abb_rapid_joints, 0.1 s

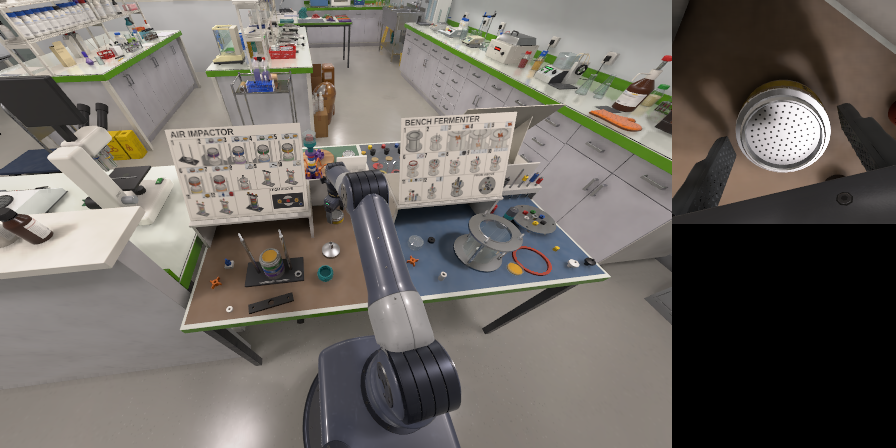R joints -6 74 38 0 68 -44, 700 72 30, 0 0 -100, 77 -64 0, 86. Torso joints 528. Base. Head -6 49. Camera 20 146 751, 65 -7 -76, -11 -99 0
MoveAbsJ [-6.5,74.5,37.7,-0.1,67.8,-43.6], vmax, fine, tool0;
g_MoveTo 86.0;
Set_torso [528.1];
Set_base [0.0,0.0,0.0];
Set_head [-6.1,49.0];

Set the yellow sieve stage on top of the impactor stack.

MoveAbsJ [-6.5,75.5,37.5,-0.1,67.0,-43.5], vmax, fine, tool0;
Set_base [0.0,0.2,0.0];
